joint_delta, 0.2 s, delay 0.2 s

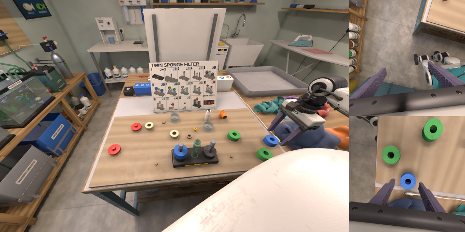R joints 115 121 -109 102 -101 95 -84, 204 -621 923, 0 1 -100, 92 -39 0, 74. L joints 28 101 9 137 -54 106 -129, 231 335 1129, 0 0 -100, 0 -100 0, 128. Torso joints 402. Base. Head -29 44. Camera 142 -40 1375, 63 -34 -70, -48 -88 0

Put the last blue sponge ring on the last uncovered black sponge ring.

R497498491500495488503500 L498502501500500499499500 B500500500
